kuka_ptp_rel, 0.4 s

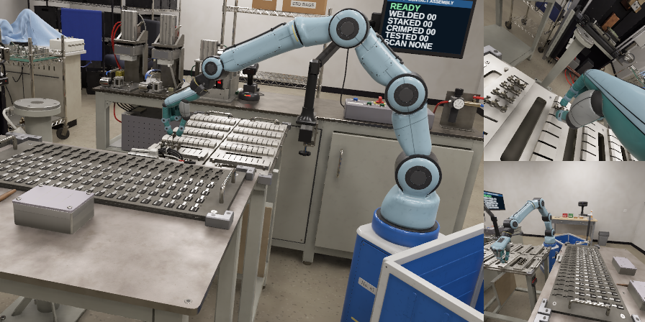R joints -38 19 21 78 4 24 -10, 861 506 838, 3 -2 -100, 72 69 1, 2, tips 18 42 148, 19 71 149, 8 53 75, -12 51 67, -26 49 61. Camera -504 1209 1268, 76 -56 -32, -56 -82 9

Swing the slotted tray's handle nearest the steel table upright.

PTP_REL {A1 -0.10, A2 -0.30, A3 -0.76, A4 -0.53, A5 -0.73, A6 1.56, A7 0.98}
GRIP(9.9)
SET_thumb({thumb_x 0.0, thumb_y -6.1, thumb_z 0.1})
SET_index({index_x -0.9, index_y 3.8, index_z -0.1})
SET_middle({middle_x 0.0, middle_y -1.0, middle_z 5.1})
SET_ring({ring_x 0.3, ring_y -2.5, ring_z 3.4})
SET_little({little_x 0.2, little_y -1.2, little_z 3.5})
